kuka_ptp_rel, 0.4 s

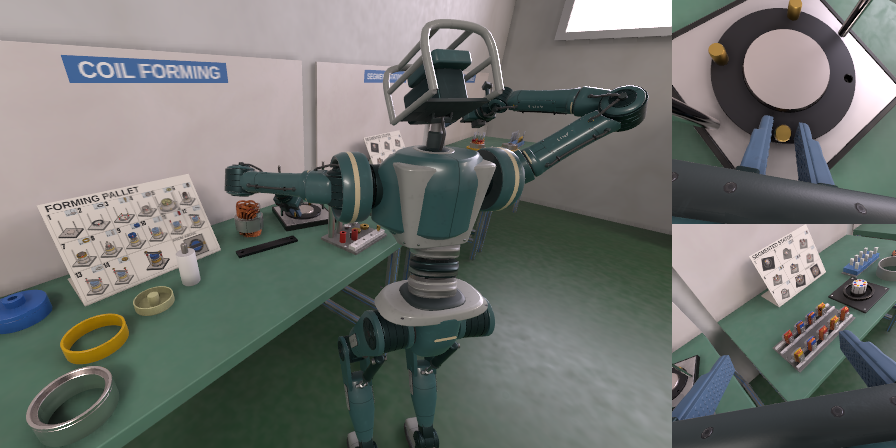R joints 33 137 -4 133 -79 35 49, 403 -321 444, 89 0 -47, 1 -100 0, 110. L joints 85 60 -105 88 -82 36 -17, 573 300 50, 46 -36 -81, -62 -78 0, 24. Torso joints 365. Base. Camera -675 419 599, 88 -21 -43, -23 -97 2

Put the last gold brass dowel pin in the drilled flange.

R: PTP_REL {A1 0.06, A2 -0.02, A3 -0.02, A4 0.00, A5 0.04, A6 0.03, A7 -0.05}
L: PTP_REL {A1 5.35, A2 1.42, A3 0.07, A4 2.96, A5 0.05, A6 4.60, A7 2.56}
